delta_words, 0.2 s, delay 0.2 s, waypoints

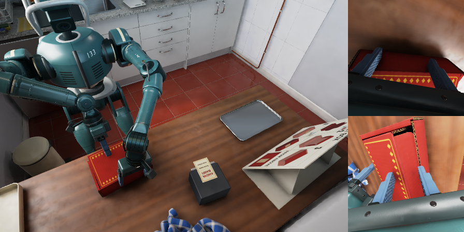R -262 674 418, 23 89 -39, -46 45 76, 46. L -150 727 328, -18 98 -11, -84 -21 -51, 90. Base. Camera 1637, 1 75 66, 100 -1 0

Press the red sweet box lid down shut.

R left 2 down 2 away 2 tipaway 9 tipleft 5 L up 1 tipaway 0 B500500500
